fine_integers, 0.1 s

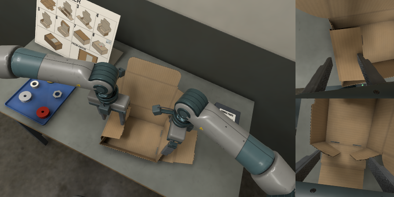R 538 -284 109, -1 0 -100, 100 -7 -1, 123. L 552 -60 107, -1 -10 -100, -8 -99 10, 64. Camera 266 -156 806, 51 -2 -86, 20 -97 14
53751,-28425,10912,-22950,-21412,77,12344,55175,-6015,10662,30434,-1221,-129,6429

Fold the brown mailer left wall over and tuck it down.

53919,-28197,9786,-22938,-21420,43,12800,55160,-5944,10476,30522,-1237,-145,6412
